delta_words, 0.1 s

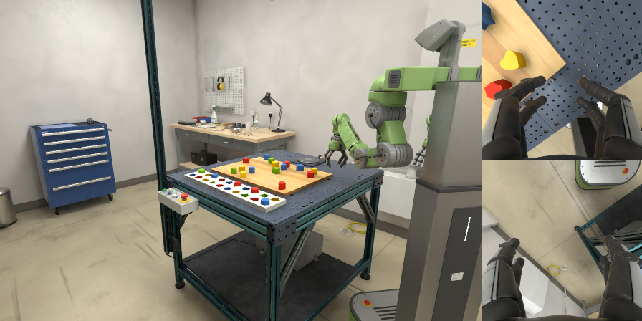R 1102 435 1554, 0 100 0, -99 0 -11, 126, tips 18 -74 147, 18 74 147, -18 74 147, -18 -74 147. L 538 426 1525, -1 98 18, 100 0 2, 50, tips 18 33 147, 18 -33 147, -18 -33 147, -18 33 147. Base. Camera 523, 0 25 97, 100 1 0

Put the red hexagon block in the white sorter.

R right 0 tipaway 0 L left 25 down 2 away 12 tipnear 5 cw 11 close 1t500500500i500500500r500500500 B500500500
